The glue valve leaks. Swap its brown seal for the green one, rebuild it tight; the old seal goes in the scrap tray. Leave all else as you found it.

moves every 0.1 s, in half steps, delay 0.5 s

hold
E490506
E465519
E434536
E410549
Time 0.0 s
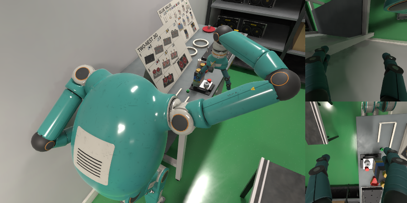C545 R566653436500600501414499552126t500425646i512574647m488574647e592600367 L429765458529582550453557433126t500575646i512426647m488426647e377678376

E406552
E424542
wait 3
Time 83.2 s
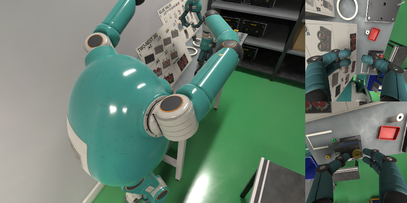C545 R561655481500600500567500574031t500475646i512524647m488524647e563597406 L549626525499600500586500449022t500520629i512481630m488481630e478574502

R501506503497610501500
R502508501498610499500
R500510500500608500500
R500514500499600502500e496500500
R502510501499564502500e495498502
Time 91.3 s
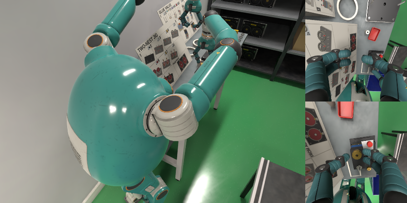C545 R561656482499600500575500434031t500475645i512523646m488524647e562595407 L549626525499600500586500449022t500520629i512481630m488481630e478574502

hold
hold
R500500500500498500500t500505500i500496500m500495500
hold
R500500500500496500500m500495500
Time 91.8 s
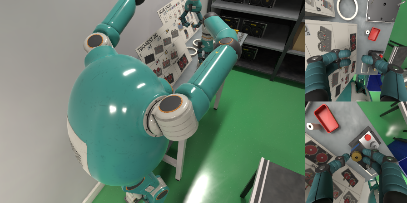C545 R561657482500600500535500406031t500475645i512523646m488524647e562595407 L549626526500600500586500449022t500520629i512481630m488481630e478574502

R500500500500494500500t500504500i500496500m500495500
R500500500500486500500t500501500i500499500m500499500
R500500500500470500500t500507498i500496499m500495498
R498500499500436500500t500515494i500490497m500489496
R499500497502404501500t500521490i500484494m500484493
R501500498502388501500t500519491i500485494m500485494e503502497
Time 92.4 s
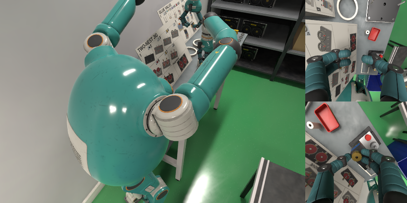C545 R561657482500600500538500407022t500480645i512520646m488519647e562595407 L549626526500600500586500449022t500520629i512481630m488481630e478574502

R501500498503386499500t500518492i500486495m500486495
R501498498503386499500m500487496
R501498498503386499500t500517493
R501500498501386498500i500487496m500488496e501500498
R503500499501386498500t500516494i500488496
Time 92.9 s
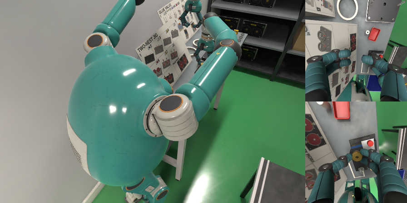C545 R560658482499600500582500443016t500483644i512517646m488516646e562596407 L549626526500600500586500449022t500520629i512481630m488481630e478574502

R503498499502386501500m500489496
R503500499502384501500t500515494i500489496m500490496
R503500499500384500500t500514494i500490496e500500500
R503500499501386498500t500512495i500491497m500492497
R502500501503386499500
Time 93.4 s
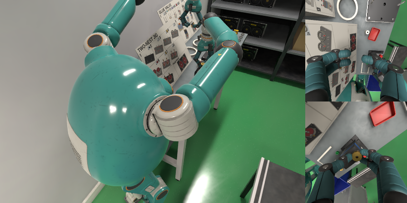C545 R560657481501600500589500545016t500483645i512517646m488515646e563597406 L549626525500600500586500449022t500520629i512481630m488481630e478574502

R502500501502386501500t500511496i500491497
R502500501500386500500e496502500
R502500501501386498500
R500500500503386499500
R500500500502386501500
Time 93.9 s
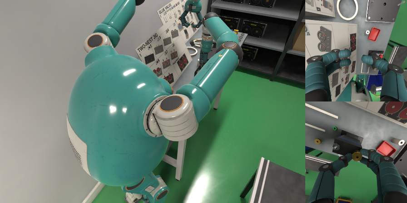C545 R561657481500600500502500600016t500483645i512517646m488516646e564598406 L548626526500600500586500449022t500520629i512481630m488481630e478574502

R500500500500386500500t500510496m500492498e497498503
R500500500501386498500
R500500500503386499500m500492497
R500500500502384501500i500492497
R500500500501384498500e495498502
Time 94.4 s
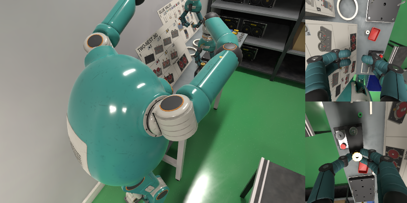C545 R561657482500600500413500549016t500483645i512517646m488516646e564600406 L548626526500600500586500449022t500520629i512481630m488481630e478574502

R500500500501386498500
R500500500503386499500
R500500500502394501500
R501494498500434500500t500512495i500491497m500491497
R501492498
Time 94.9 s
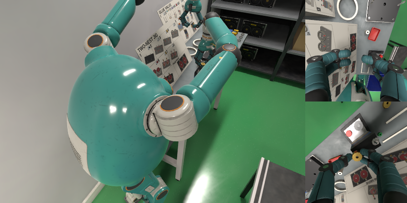C545 R561657482500600500423500437017t500483645i512517646m488516646e563601407 L549626526500600500586500449022t500520629i512481630m488481630e478574502

R501492498500496500500
hold
hold
hold
R501480498500510500500
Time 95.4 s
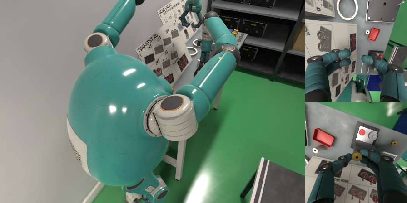C545 R561657482500600500484500401017t500483645i512517646m488516646e562601407 L549626526500600500586500449022t500520629i512481630m488481630e478574502

R499462491500522500500e508472492
R496468464500542500500e539472464
R491486435500562500500
R488496417498576499500
R486498405497584501500
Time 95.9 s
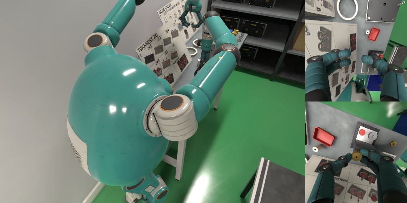C545 R561656482500600500484500401016t500483645i512517646m488516646e562601407 L549626526500600500586500449022t500520629i512481630m488481630e478574502

R485504402499590502500e558490420
R485522411499596502500e546496428
R487548429497600503500e533512447
R493578456497602503500e521532472
R498598480497598501500e511546489
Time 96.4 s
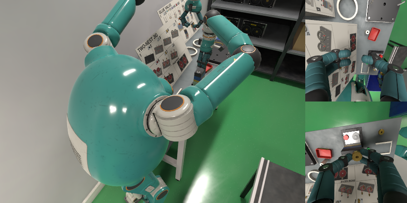C545 R559650467501600500436501423016t500483645i512517646m488516646e574596395 L549626525500600500586500449022t500520629i512481630m488481630e478574502

R498602495497588501500e502550501
R498600499499570502500e498552506
R500582500500538500500
R501562498
R500540500i500490496
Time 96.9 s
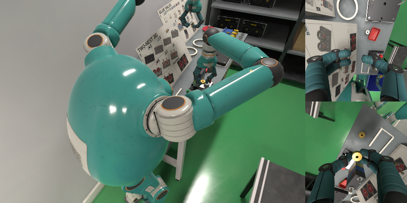C545 R557663449500600500400500504016t500483645i512517646m488516646e585598379 L549626525499600500586500449022t500520629i512481630m488481630e479575502

R500524500
R500512500
hold
Rt500513495i500489496m500491497
Rm500490497
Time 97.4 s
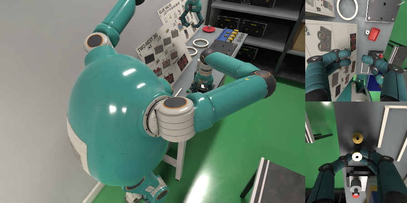C545 R556686448500600499410500544016t500483645i512517646m488516646e585611380 L549626526500600500586500449022t500520629i512481630m488481630e478574502

Rt500509497i500493497m500494498
R498502499500498500500t500502499i500498499m500498499
Rt500499500i500501500m500501500
Rt500497500i500502500m500502500
R500496500499502502500t500496500i500503500m500504500
R500472500t500494500i500505500m500507500
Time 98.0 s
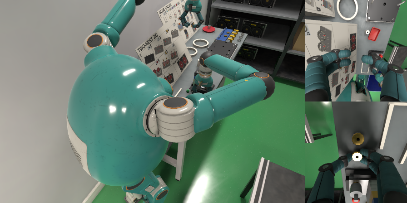C545 R556687448500600500410500544016t500483645i512517646m488516646e585613380 L549626525499600500586500449022t500520629i512481630m488481630e479574502

R502440501t500486500i500514500m500515500
R502408501t500488501i500511501m500512501
R499390502500502500500e502436494
R500388506500504500500m500503500e497434501
R501400518500504500500i500501500e489446511
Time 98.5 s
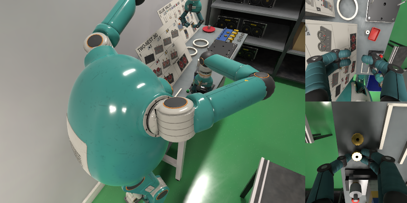C545 R556685448500600500410500544024t500479645i512521646m488520646e585612380 L549626526499600500586500449022t500520629i512481630m488481630e478574502

R504424543500504500500e478462532
R503452571500504500500e463478556
R505480596499504502500e447496580
R507494603500504500500
R505508580
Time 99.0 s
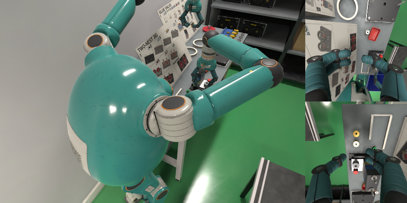C545 R556660449500600500411500546047t500467646i512531647m488531647e586599379 L548626525499600500586500449022t500520629i512481630m488481630e478574502

R503512549501502498500
R503508523
hold
hold
hold
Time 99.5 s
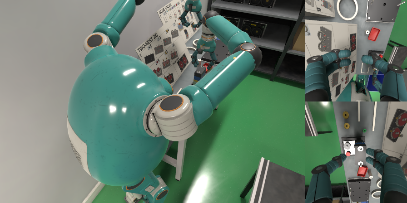C545 R557652473499600499413500549047t500467646i512532647m488532646e571595398 L548626526500600500586500449022t500520629i512481630m488481630e479574502

R498520499
R498540499
R498560499
R500568500
R500568500
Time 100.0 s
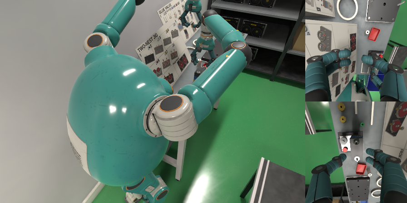C545 R558653476500600500413500550047t500467646i512532647m488532646e569596401 L549626525500600500586500449022t500520629i512481630m488481630e478574502

R500560500
R500548500500502500500e499520502
R500532500
R500516500
hold
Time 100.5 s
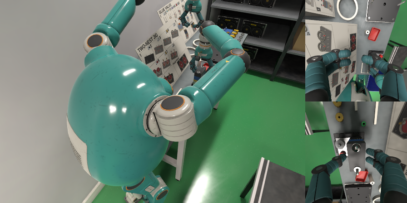C545 R557666475500600500413500550047t500467646i512532647m488532646e569602401 L549626526500600500586500449022t500520629i512481630m488481630e478574502

hold
hold
R499500502500498500500t500504500i500496500m500496500
R497500501t500505500i500495500m500495500
R497500501500498500500t500505500i500495500
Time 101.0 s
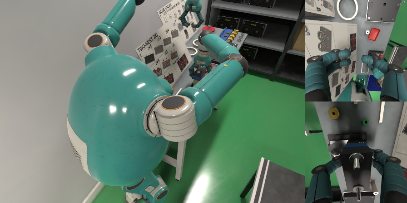C545 R557676476500600500414500550047t500467646i512532647m488532646e569608401 L549626526500600500586500449022t500520629i512481630m488481630e478574502

Rt500505500i500495500m500495500
Rt500505500i500495500m500495500
Rt500501500i500495500
Rt500502500i500499500m500499500
Rt500512496i500492497m500493498
Rt500523491i500484494m500485495
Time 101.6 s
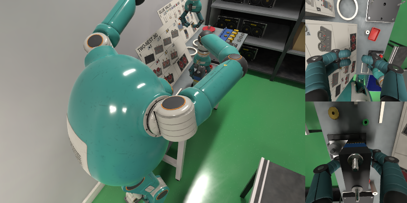C545 R557676476500600500413500549038t500472646i512527647m488527646e569608402 L549626526500600500586500449022t500520629i512481630m488481630e478574502

Rt500529487i500478492m500479492
hold
R500498500m500479493
R500496500t500527489
R500492500
R500488500
R500482500
R500480500
R499480502
R499478502
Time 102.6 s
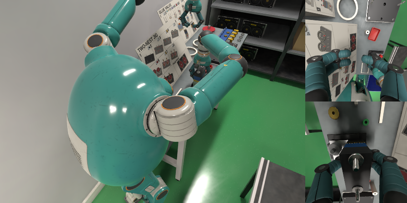C545 R557675476500600500413500549032t500475645i512524646m488524646e569608402 L549626526500600500586500449022t500520629i512481630m488481630e478574502

hold
R498492499
hold
R500496500
R500494500
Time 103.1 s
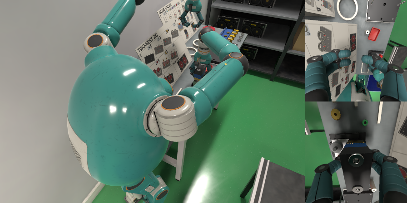C545 R557671476500600500413500549032t500475645i512524646m488524646e569606401 L549626526500600500586500449022t500520629i512481630m488481630e478574502

R500486500
R500474500502500501500
R500464500
R500456500
R498452499
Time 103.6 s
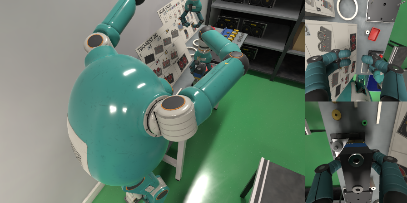C545 R557671476500600500413500549032t500475645i512524646m488524646e569606401 L549626526500600500586500449022t500520629i512481630m488481630e478574502

R500452500
R500452500
R500450500e496470498
R498454499e496470498
R501458498e496476498
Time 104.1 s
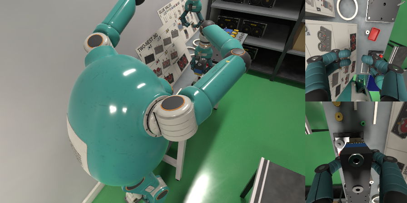C545 R557661476500600501413499549032t500475645i512524646m488524646e570601401 L549626526500600500586500449022t500520629i512481630m488481630e478574502

R501464498e496482498
R503468497e500484496
R512478488e509488489
R521488476e521492476 L500502496
R535492463e534494460 L506506476501496498500
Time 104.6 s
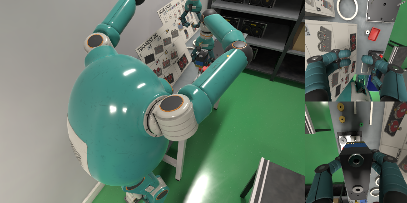C545 R557651476500600501413499549032t500475645i512524646m488524646e569595401 L549626526499600500586500449022t500520629i512481630m488481630e478574502

R545494450e542498448 L509514452500492500500
R554496440e545500439 L513524429500488500500
R557494437e543496435 L517528414500486500500
R560498436500500500500e541500435 L516534407500484500500
R560496436e536498435 L517532407500484500500
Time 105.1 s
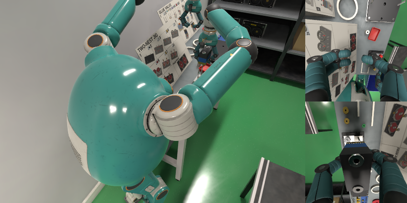C545 R561645472500600501413499549032t500476645i512524646m488524646e571592398 L549627525500600500586500449022t500520629i512481630m488481630e478574502

R558496435e532498435 L517530407500484500500
R558496435e527498436 L517530409500484500500
R558494435e523498436 L515534409500484500500
R557496437e519500439 L514538417500486500500
R553496442e515500443 L511548437498490499500
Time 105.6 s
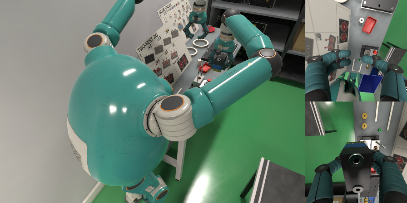C545 R576645456500600501413499549032t500476645i512524646m488524646e583592382 L553634503500600500592500461022t500520629i512481630m488481630e478572501

R549498447e512500451 L508558460498494499500
R539494460e507498462 L504558480500496500500
R528494470e503498473 L500552494
R513494484e502498486 L498532499
Re500498496
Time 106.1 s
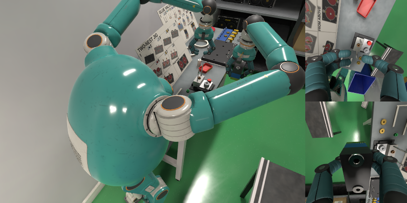C545 R594645437499600501413499549032t500476645i512524646m488524646e591592361 L558646478500600500597500474022t500520629i512481630m488481630e487572496

hold
hold
hold
hold
R500496500
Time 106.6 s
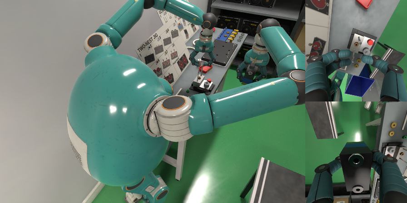C545 R600645430499600501413499549032t500476645i512524646m488524646e592592354 L558656475500600500597500476022t500520629i512481630m488481630e490576495

hold
Le502492494
Le504478486
Le505468478
Le506466474
Rt500526489i500478492m500478492 L501498498e506470474
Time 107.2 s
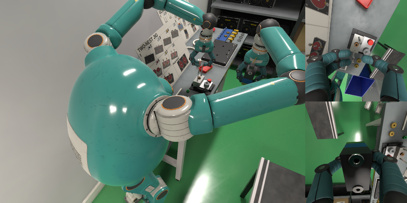C545 R600645430499600501413499549032t500476645i512524646m488524646e592592354 L558656475500600500597500476022t500520629i512481630m488481630e490576495

Le504482484
hold
hold
hold
hold
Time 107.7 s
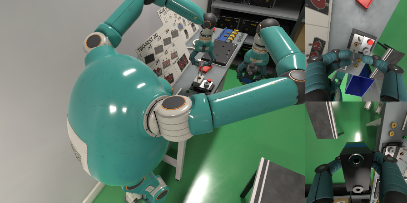C545 R600645430499600501413499549032t500476645i512524646m488524646e592592355 L558656475500600500597500476022t500520629i512481630m488481630e491569490

hold
hold
L502520501500502500500
L502542501
L501558503498502499500
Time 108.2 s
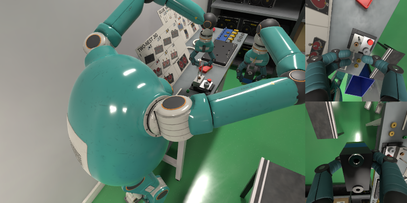C545 R600645430499600501413499549032t500475645i512524646m488524646e592592355 L558656475500600500597500476022t500520629i512481630m488481630e491568489

L501564503
L500562500500500500500
L499552497
L500528500
L500508500
hold
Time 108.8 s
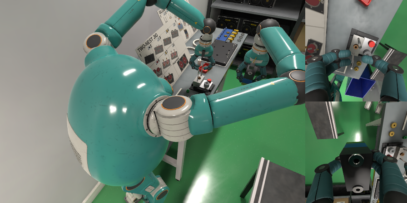C545 R600645430499600501413499549032t500475645i512524646m488524646e592592355 L559664476500600500597500475022t500520629i512481630m488481630e493573490

L498500499
Lt500499500
L500504500t500497500i500501500m500501500
L498508499i500502500m500502500
L498512499t500498500i500501500m500501500
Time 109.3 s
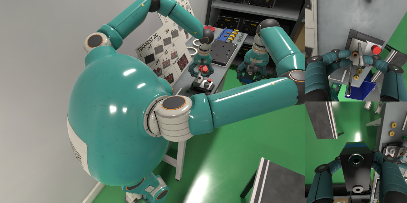C545 R600645430499600501413499549032t500475645i512524646m488524646e592592354 L559675476500600500597500475022t500520629i512481630m488481630e496578491

L500512500
L500510500t500501500
L500506500t500500499i500501500m500501500
hold
Lt500499500
hold
